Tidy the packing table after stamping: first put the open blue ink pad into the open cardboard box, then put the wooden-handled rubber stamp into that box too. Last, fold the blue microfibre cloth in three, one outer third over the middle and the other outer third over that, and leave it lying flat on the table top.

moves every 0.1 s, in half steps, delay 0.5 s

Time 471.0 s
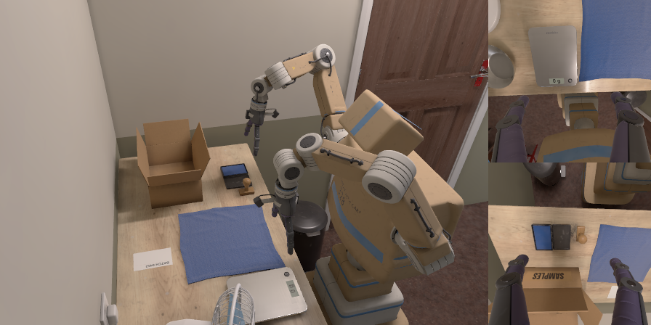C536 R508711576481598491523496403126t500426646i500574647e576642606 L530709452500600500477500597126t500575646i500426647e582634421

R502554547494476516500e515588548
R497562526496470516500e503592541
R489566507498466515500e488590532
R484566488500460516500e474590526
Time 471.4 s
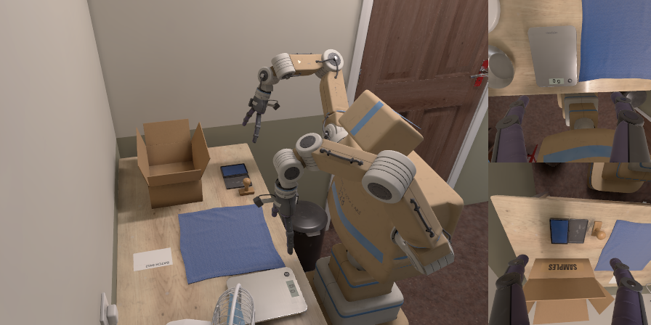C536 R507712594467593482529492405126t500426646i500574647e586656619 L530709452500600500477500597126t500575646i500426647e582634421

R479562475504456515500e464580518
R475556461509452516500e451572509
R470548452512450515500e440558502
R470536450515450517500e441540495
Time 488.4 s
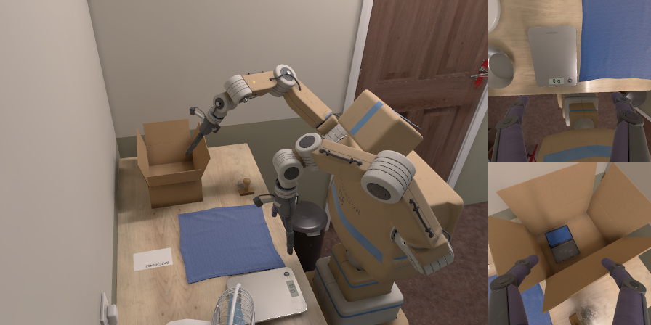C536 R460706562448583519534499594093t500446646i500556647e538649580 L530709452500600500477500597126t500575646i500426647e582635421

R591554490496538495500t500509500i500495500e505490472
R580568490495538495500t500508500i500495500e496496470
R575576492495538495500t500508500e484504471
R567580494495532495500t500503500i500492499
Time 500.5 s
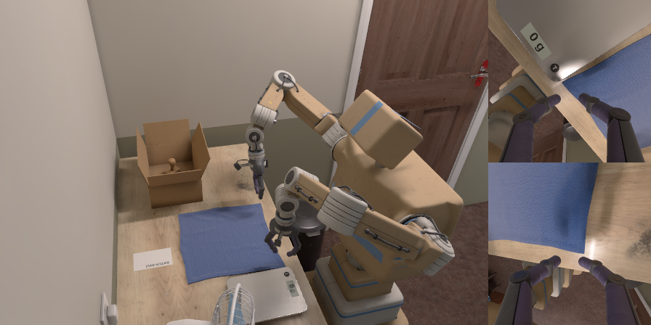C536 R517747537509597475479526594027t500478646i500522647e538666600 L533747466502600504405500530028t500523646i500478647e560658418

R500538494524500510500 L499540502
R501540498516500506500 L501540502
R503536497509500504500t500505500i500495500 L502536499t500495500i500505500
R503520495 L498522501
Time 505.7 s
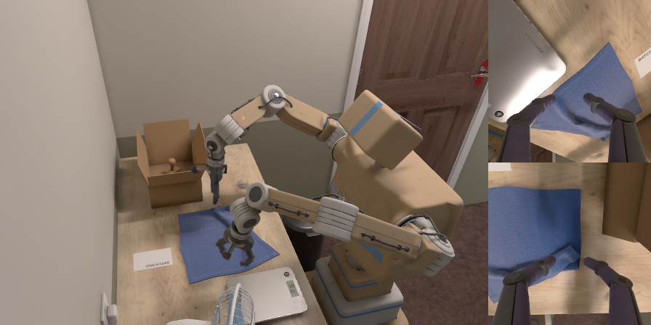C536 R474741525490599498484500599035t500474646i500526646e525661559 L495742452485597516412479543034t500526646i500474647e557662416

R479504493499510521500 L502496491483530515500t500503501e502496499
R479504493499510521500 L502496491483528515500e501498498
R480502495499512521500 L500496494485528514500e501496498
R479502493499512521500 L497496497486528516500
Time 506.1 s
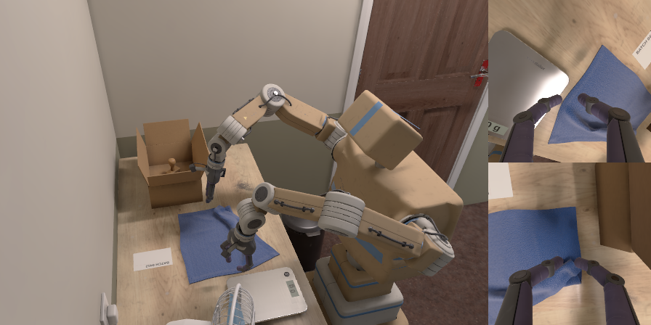C536 R468742524476597498492500600015t500482644i500514644e525662562 L495742448479598508425479563020t500519645i500482645e560658417

R479502493499510521500 L493496496484530517500e499502496
R479504493501510520500 L487498497484528517500
R478504494501510520500 L481500499486528518500
R478504494501510520500e489524482 L473500501486528518500e494512500
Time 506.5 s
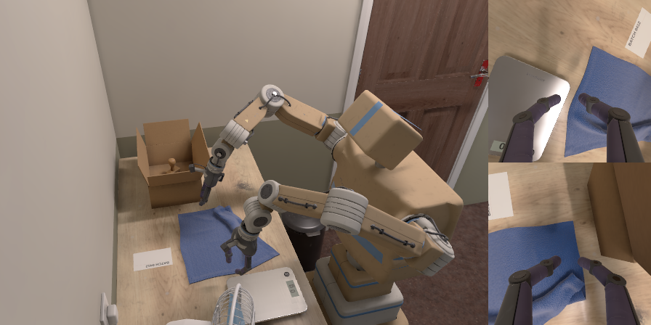C536 R463743523462593500500500600026t500478646i500521646e524663563 L495742447470596502442480579027t500522646i500478647e561656417

R479502493501510520500e488526480 L467500501486528518500e487520497
R478504494503512520500 L455502504484528519500e483526507
R479502491503512520500 L450504505485526521500e480530510
R479504493503510520500 L438508509485524521500e476544511
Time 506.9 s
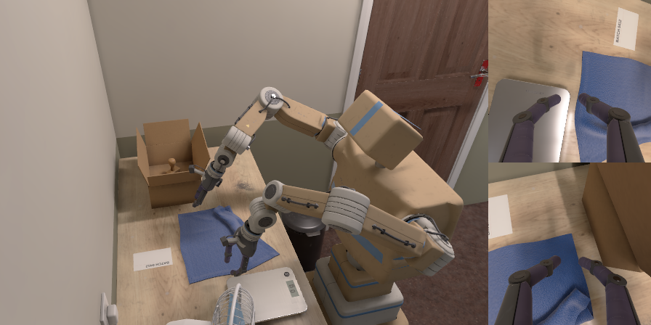C536 R457744522449586504508500600027t500478646i500522646e523665560 L491742447459591499462484591027t500522646i500478647e561655416

R482502495503508518500 L432508508487522520500e472554512
R484502496502508514500 L432508508486520518500e474556518
R491500496501506512500 L441506510488516516500e478554518
R498498499 L464502506e485540512
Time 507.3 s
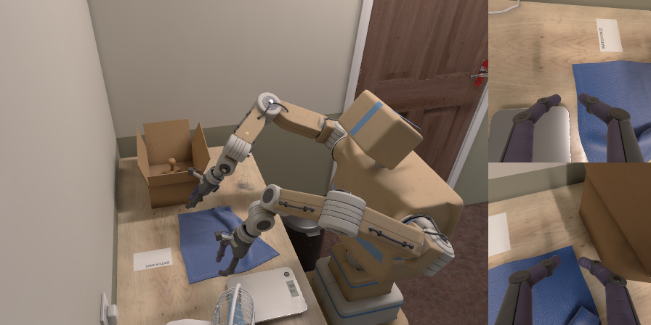C536 R452745521439578510516500599027t500478646i500522646e521669556 L482743448447585499483491598027t500522646i500478647e559660417

L486500502497502505500e492526502
Le496512501
L504498499501500502500
hold
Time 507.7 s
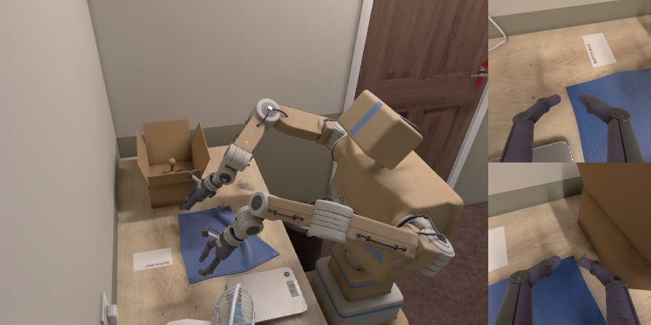C536 R448746520432572514521500598027t500478646i500522646e520671551 L467744449437578499497499600027t500522646i500478647e554669420

hold
L502498499
hold
R508496500 L513496501501498498500
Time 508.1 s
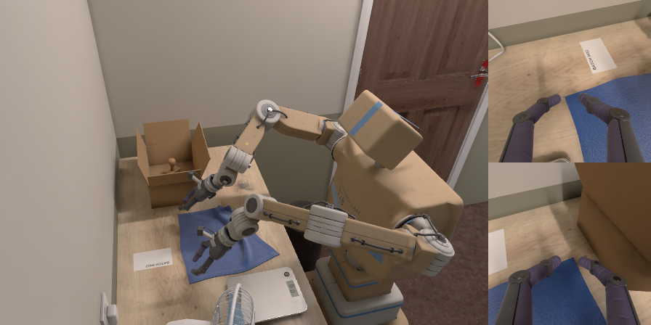C536 R448746520431571515521500598027t500478646i500522646e520671551 L465745450436577499498500600027t500522646i500478647e553672421

R518496504501496498500 L531494500502496493500
R529492507500490494500 L554494500505492486500
R542490511499486490500 L578494504509486479500
R549490513497484488500 L589494507509482473500
R550492515499482488500 L592494510511480470500
R547492514498482486500t500499500i500501500 L589496515512480470500t500501500i500499500
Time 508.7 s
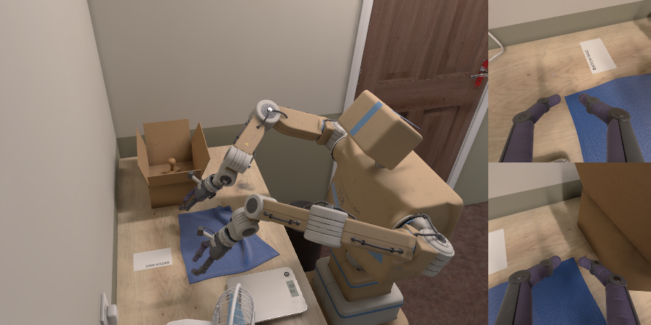C536 R448746520431571515521500598027t500478646i500522646e521671552 L466745450437577499498500600027t500522646i500478647e553671420

R547492514500482485500 L586496520512478470500
R543494513501482487500 L579498524512478470500
R541494514501482489500 L574500529512478470500
R539496514501482487500 L569502533514478469500
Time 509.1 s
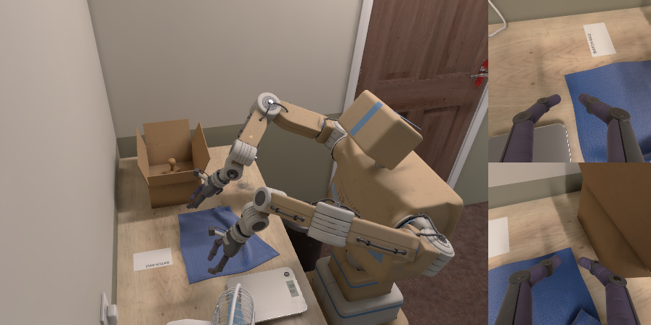C536 R457745523435575507511500599027t500478646i500522646e522667562 L482744451449586498488495599027t500522646i500478647e556665417

R535494513501482487500 L563502535515476471500
R533494514502478483500 L560502538515476473500
R530494511503472481500 L556502537514480475500
R527494509504468478500 L551502536515482477500e498504507
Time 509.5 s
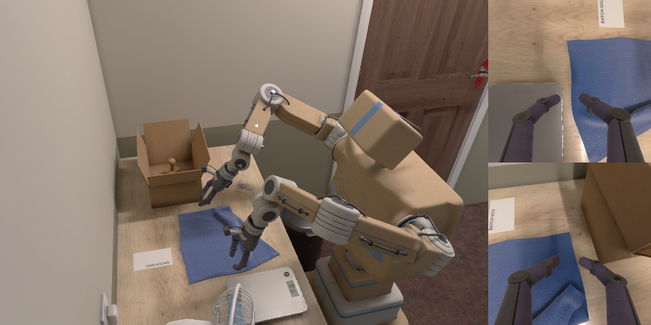C536 R466744525441581499497500600029t500477646i500522646e525664573 L499744456467595500471490595029t500523646i500477647e557664417

R523496508507468479500 L546502531514484482500e501498502
R521496509507468479500 L540500526510488485500
R518496505509468479500 L535500523509490487500
R516496504509466479500 L534502524509490489500
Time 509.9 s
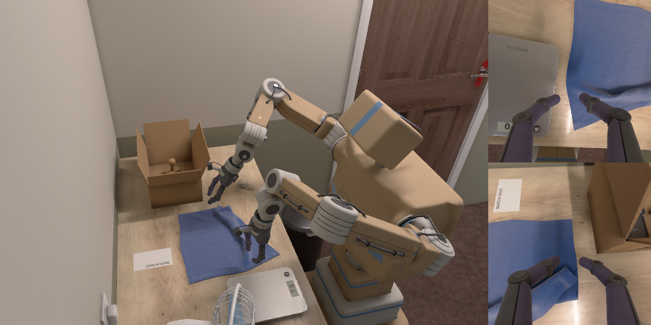C536 R473744528450586492483500599029t500477646i500523646e528664581 L511745463485599506454488588029t500523646i500477647e556665418

R515496502511468480500 L531502521509490489500
R513496503512468482500 L530500519510492491500
R513496503514468482500 L528500519508492492500
R513496503514468484500 L526500518507494494500
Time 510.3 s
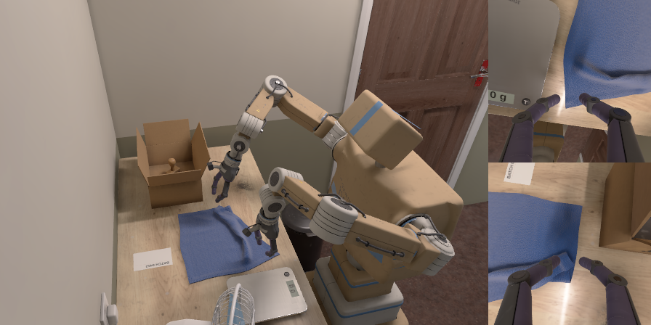C536 R478744530466593486461500592029t500477646i500523646e529664584 L520746470497599513444487582029t500523646i500477647e556666418

R513496501515470486500 L524500518507494494500
R510496499513474488500 L520498513505494495500
R508496500510480491500 L517498508505496495500
R506498498505488495500 L512500505
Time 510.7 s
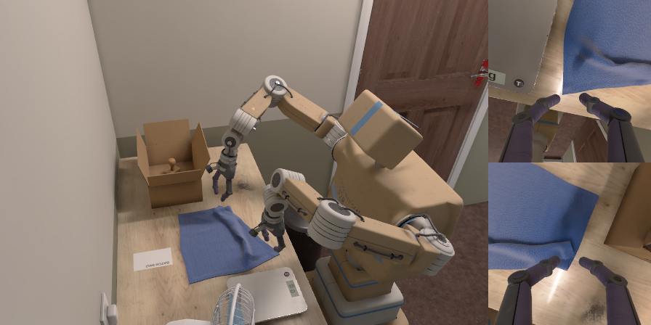C536 R480744531483598487440500580029t500477646i500523646e528662579 L526746475502598519438486577029t500523646i500477647e555668416

R504498499
R502498501502500499500
hold
hold
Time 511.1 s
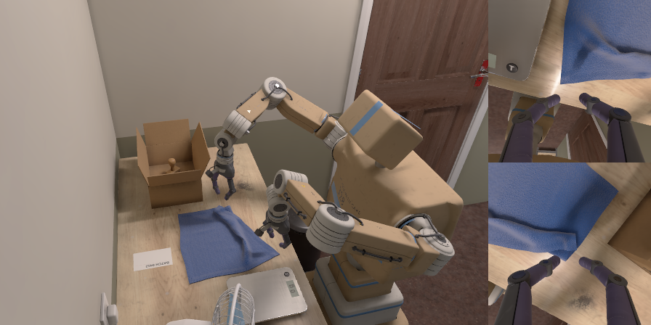C536 R482744531495600494425500566029t500477646i500523646e526660570 L530747478506597523434486574029t500523646i500477647e554670415

hold
R500508494t500499500 L497508497499500498500
R495520489 L491520496500500494500
R490534486 L486536495499500490500
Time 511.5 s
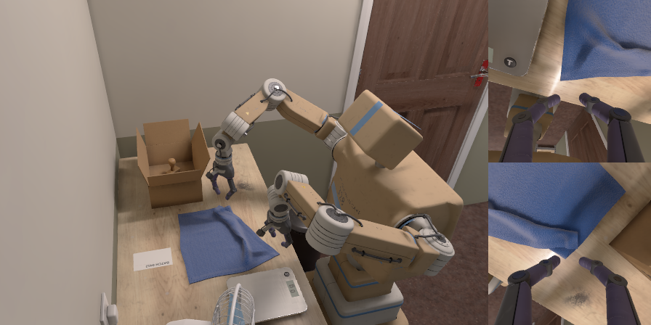C536 R483744532497600496423500564029t500477646i500523646e526660569 L531747479507597524434486574029t500523646i500477647e554670415

R489542484 L484542496499502488500
R492544486 L486544495497502490500
R495538489 L491540496498502492500
R498530494 L497532497498500494500
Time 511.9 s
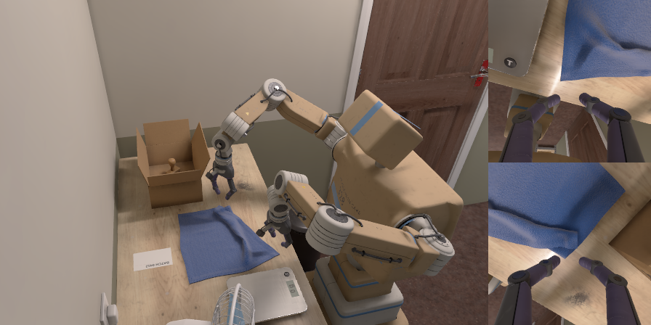C536 R482745531497600496423500564029t500477646i500523646e525661568 L531748479508597524433487574029t500523646i500477647e553672416

R503524497t500504500i500496500 L499524498t500495500i500505500
R505512496 L501512502
R509504494t500504500i500496500 L499504504t500495500i500505500
R509498494t500504500i500496500 L497502505501500502500t500495500i500505500
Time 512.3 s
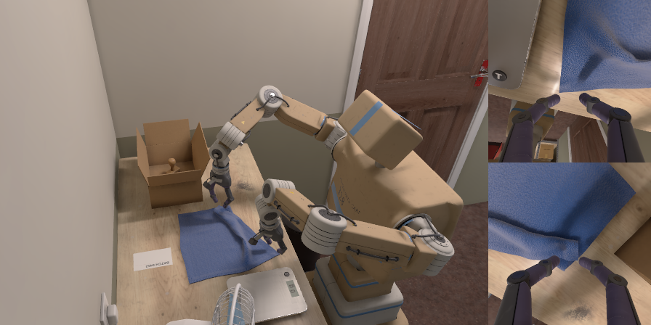C536 R480754528497600496423500564030t500476646i500523646e522667565 L527757478516596523433493574029t500523646i500477647e551677422

R509496494t500504500i500496500 L497502505501500504500t500495500
R509496494t500504500i500496500 L497502505t500495500i500504500
R509496494t500504500i500495500 L497502505503500503500t500495500i500504501
R509498494t500504500i500495500 L497502505t500495500
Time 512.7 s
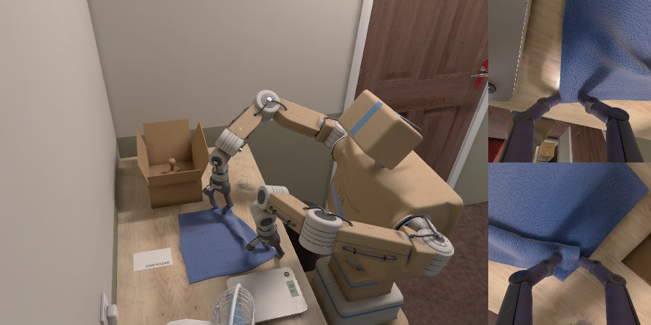C536 R480759528497600496423500564023t500480646i500520646e521669565 L527761478518596522433495574022t500519646i500480646e551679424

R509498494t500504500i500495500 L497502505t500495500i500504501
R507498496t500504500i500495500 L499502504502498501500t500495500i500505500
Rt500504501i500495500 Lt500495500i500505500
Rt500504501i500494500 Lt500495500i500505500
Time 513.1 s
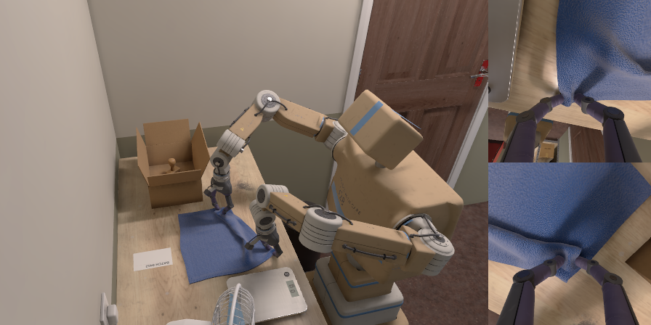C536 R481759526497600496423500564014t500485646i500515646e521669565 L525761480517596522434494574012t500513646i500484646e551679425

R504494499t500505500i500493499 L504502499501502502500t500494500i500506500
R509482502500504500500t500507499i500492499 L503496497499504504500t500499499
R514466505500510500500t500504499i500495498 L505486495500506508500t500493497i500509497
R521456507500516500500t500514493i500480490 L508478490499510511500t500481490i500525487
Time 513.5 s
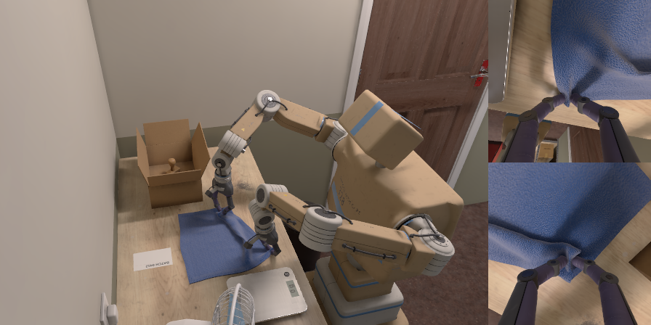C536 R482759526497600496423500564005t500489646i500511647e521669565 L525761481516596524433493574005t500508646i500486647e551680425

R527454507502520499500t500523487i500466480e515472508 L508472483499514511500t500476486i500532481
R534464509502524499500t500529482i500458471 L509476481497516511500t500482491i500524488
R538474510501526498500 L508480477496518509500t500484492i500522489
R540482510501524498500 L508486475496518509500
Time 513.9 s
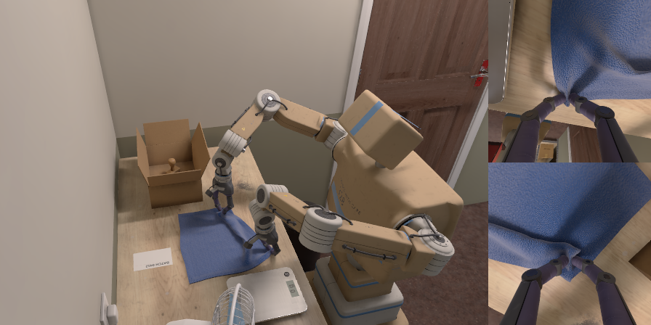C536 R482758526497600496424500565002t500491648i500510649e522668565 L525761480515596524434492575003t500506647i500487648e551679424

R541486512503524497500 L507488473494520510500
R541490512503524497500 L508488475494520508500
R542492511501524496500 L509488479494520508500
R540498510501524498500 L507490481496516507500
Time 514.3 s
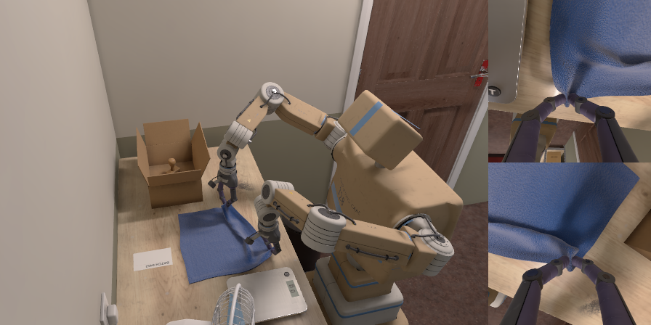C536 R488749528496600497435500576001t500493647i500510648e525662570 L526756477509597521443488581001t500505647i500488647e552674420

R540502510501522498500 L505490482496516507500
R539506508501522498500 L506492484496516507500
R539508508501520498500 L506494486496514507500t500482491i500524488
R540510510501520498500 L505492488496514507500t500480489i500528485
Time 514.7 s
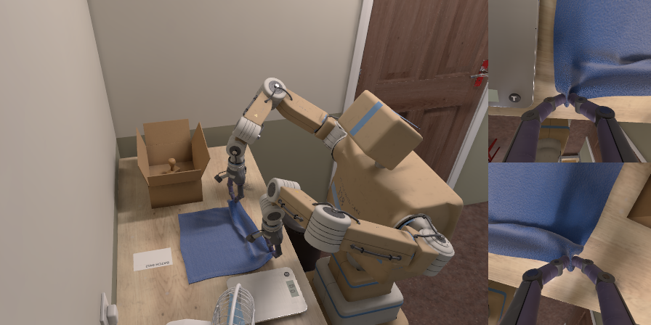C536 R496747530497600499449500586000t500493647i500510648e527661575 L526754472506598516456488589001t500505647i500488647e554670418

R538512508501518498500 L505492488496514507500t500477487i500531482
R533510508501518498500 L505494488495512505500t500474485i500535479
R527508507502514499500 L505496488497508505500t500472482i500538475
R518504505500508500500 L504496491499506502500t500470480i500541472
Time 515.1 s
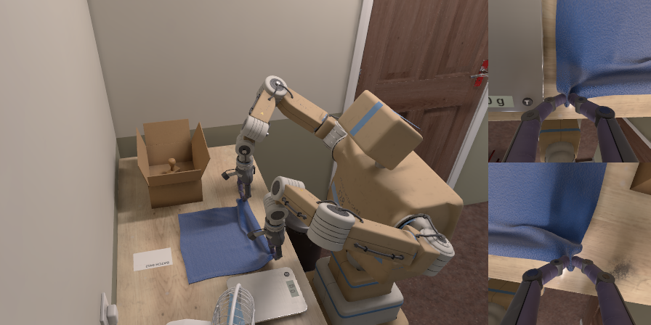C536 R504748532499600499463500593000t500493647i500509648e528662579 L527753469502599513467488594001t500505647i500488647e555668416

L502496493
Li500540472
R503498503502500499500
hold
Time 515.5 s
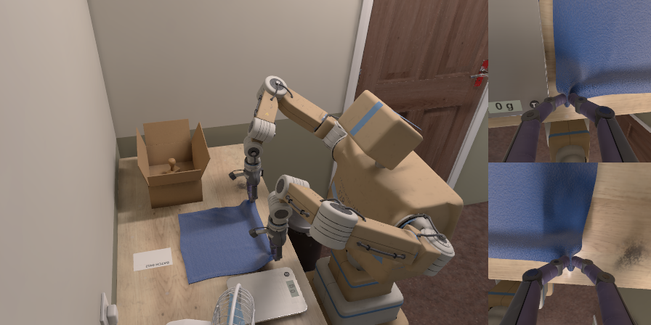C536 R511751533500600500476500597000t500492647i500509648e528663582 L527752468499599510476490597000t500505647i500489647e556666415

hold
R491484498 L494484493499498502500
R478470496 L479468491499498504500
R456458489e504472470 L457458487500498508500
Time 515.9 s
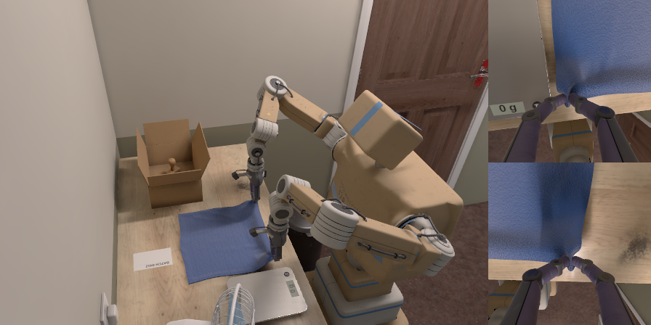C536 R512751534500600499478501598000t500492647i500509648e528664583 L527752467498599511479489597000t500505647i500489647e556665415

R436458484e500470454 L439458481501498510500
R421470482e491484442 L425472477502498514500
R414490482e481504437 L419492477502500516500
R421516482e476520436 L424516479502500514500
R429532484 L433532481501498512500
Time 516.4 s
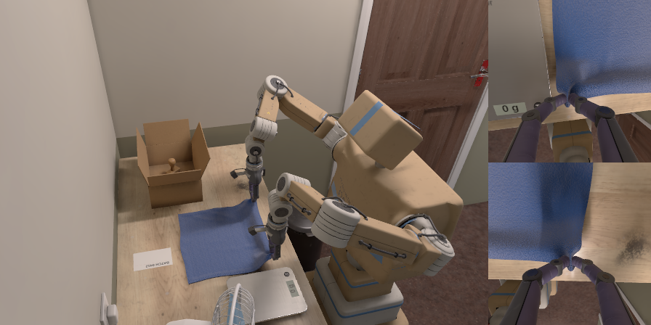C536 R509748533500600499478501598000t500492647i500509648e529661580 L524748467496599511478489597000t500505647i500489647e557663416

R447548489 L450548485501498510500
R462554492 L463554487501498510500
R474552495 L475552490
R481542497 L483542492502498506500t500471481i500540473
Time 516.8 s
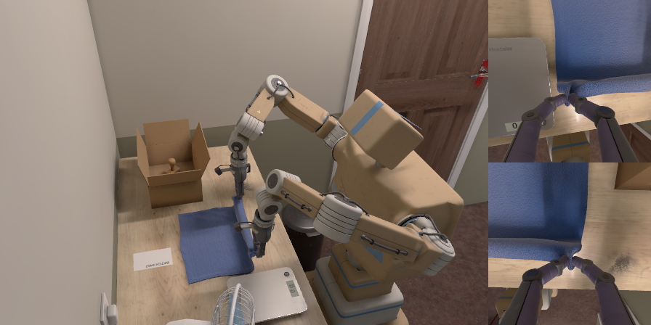C536 R493744529501600499478501598000t500492647i500509648e526660569 L508744463487598512480485597000t500505647i500489647e556664418

R489524499t500519488i500470481 L492524494t500481488i500530482
Rt500500496i500493493 Lt500501496i500508494
Rt500487499i500511498 Lt500516499i500491499
R501498502t500485500i500514499 Lt500517500i500487500
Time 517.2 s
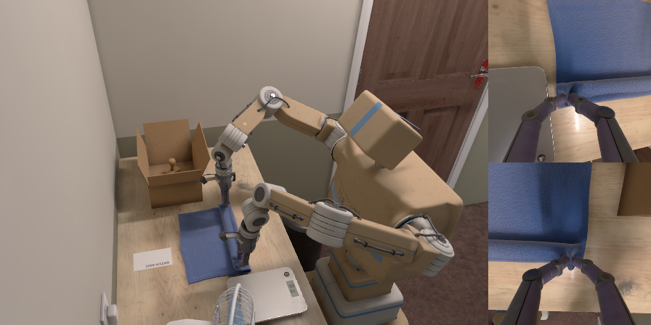C536 R483754527501600500478501598000t500492647i500509648e522667562 L498754461481597513480483597000t500505647i500489647e553671419

Rt500486501i500516501 Lt500516501i500486502
Rt500495501i500507501 L502498499t500506500i500493501
Lt500500501i500498500
R504494499t500494500i500507500 L502496499t500505500i500491500
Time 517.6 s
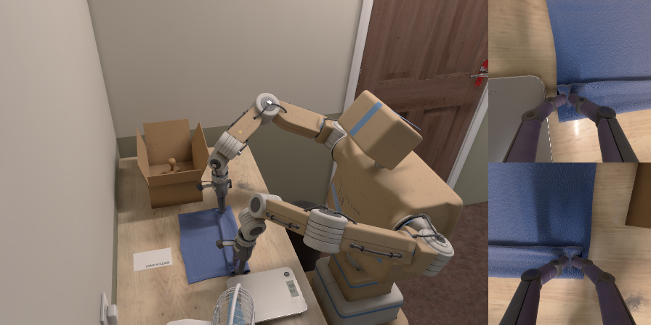C536 R481759526500600500478500598002t500490645i500509646e521670561 L496759460480597513480482596002t500508645i500490645e552674418

R501484498t500488500i500513500 L501486498t500512500i500483500
R499472498t500489500 L499474498i500481500
R497462497i500507500 L497462497i500484500
R495454497 L495454497i500492500
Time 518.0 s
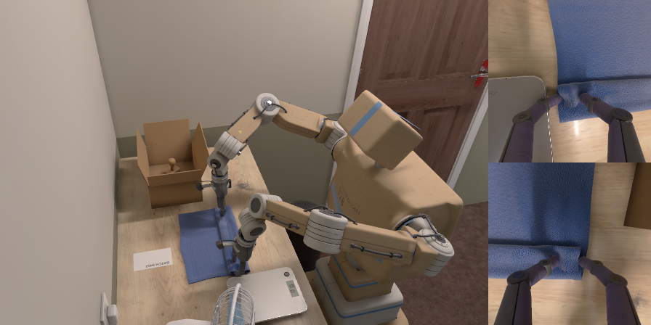C536 R481759527500600500478500598030t500476646i500523646e521670561 L496759460479597513480482596030t500525646i500478646e552674418

R491440496 L491440496i500502500
R486432495499502502500 L486432495499502502500i500505500
R478446494497508513500 L476446490494502510500
R467466492496514524500t500506500i500494500 L468466488490504517500t500494500i500505500
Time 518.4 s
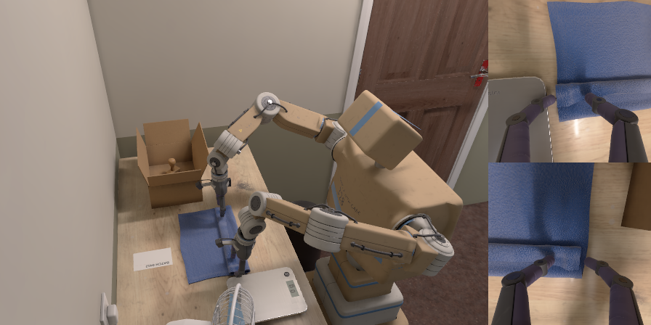C536 R480755527500600500478500598052t500465646i500534646e522667560 L495755460479597513480482596055t500535646i500463646e553671419

R461488492496518530500t500512500i500488500 L463488485489506522500t500488500i500512500
R460500490497520534500t500512500i500488500 L463500485488506526500t500488500i500512500
R462506490497520536500t500504499i500494499 L465508485488506526500t500495500i500511500
R461508488498520538500t500512496i500482495 L465508485489506528500t500497500i500504500
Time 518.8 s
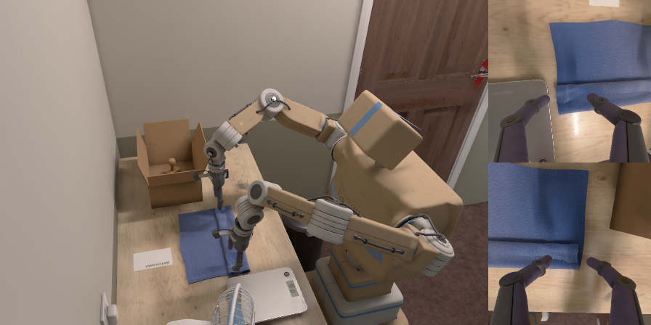C536 R477744526498600499479501598054t500464646i500535646e524662558 L492743459478597513481483597057t500536646i500462646e555666422

R461508488497518536500t500505499i500495499 L465508485489506528500t500499500i500500501
R462508490499518535500t500510497i500488496 L464508483489506528500t500494499i500506499
R462508490502518537500t500495502i500507503 L462508483491506527500t500499500i500502500
R462508490504518536500e486528471 L465508485491506527500t500496499i500507498
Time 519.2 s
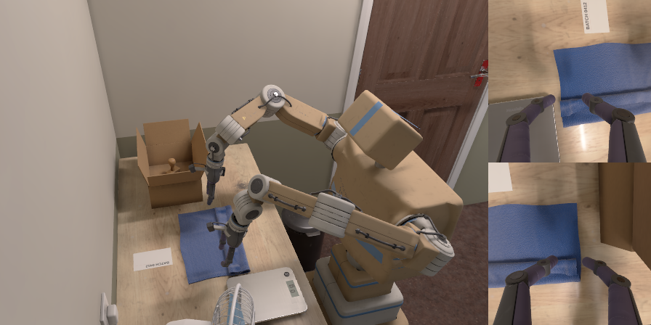C536 R468742524477597498492500600032t500476646i500525647e524662562 L484742457464593506486488598035t500525646i500473646e556666422

R462508490503518534500i500508503e484534465 L465508485493506527500t500502501i500499501
R464508491505518532500e486534456 L467508486492506525500i500499501e490530486
R473504491505514526500 L476506488495506520500
R483502492503510518500 L485502492495504514500t500501500i500499500
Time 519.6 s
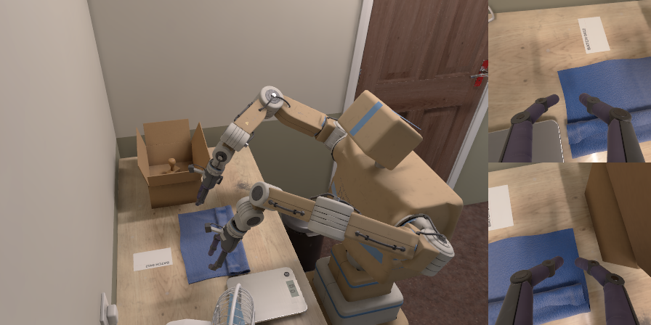C536 R459744522453588502505500600012t500485643i500514643e523665560 L475744454447585501493494600026t500521645i500478646e555668421

R493500496503506510500 L493498496498502509500
R498498501501502504500 L498498501e495514497
L501498498e496512495
Le498508499
